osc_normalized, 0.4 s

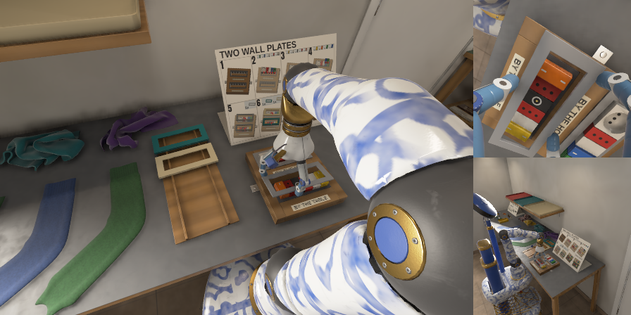R 282 -92 76, -15 -1 -99, 99 4 -16, 103, tips 0 -52 148, 54 33 147, -54 33 146. Base. Head -16 50. Camera 14 129 535, 62 -18 -77, -28 -96 0

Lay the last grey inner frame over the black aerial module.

[-0.011, -0.073, -0.020, -0.009, 0.009, 0.001, -0.24, 0.000, 0.000, 0.000, 0.000, 0.000, 0.000, 0.000, 0.000, 0.000, 0.000, 0.000, 0.000, 0.000, 0.000]
